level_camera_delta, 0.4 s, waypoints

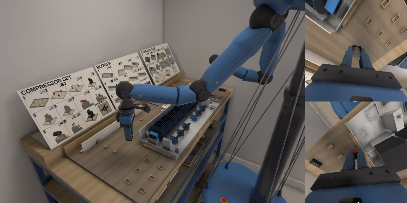R 411 571 1263, 0 100 1, -85 0 -53, 13. L -119 536 701, 0 100 0, -8 0 -100, 25. Base. Camera 666, -1 46 89, 100 2 0

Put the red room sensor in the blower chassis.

R508505458499463500487 L500500500500500500475 B500500500
